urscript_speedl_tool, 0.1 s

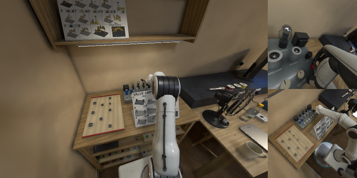R 229 670 781, 0 100 0, 69 0 72, 9, tips 25 45 154, 25 87 156, 9 64 89, -15 60 80, -31 59 73. Base. Camera 1545, 0 61 79, 100 0 0

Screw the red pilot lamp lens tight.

speedl(in_tool([0.000, 0.000, 0.000, 0.00, 0.00, 0.00]), a=5)
rq_move(229)
set_thumb([-0.006, -0.039, 0.005])
set_index([0.004, 0.040, 0.005])
set_middle([0.000, -0.005, 0.016])
set_ring([0.000, -0.001, 0.016])
set_little([0.004, -0.005, 0.011])
set_base([0.000, 0.000, 0.00])
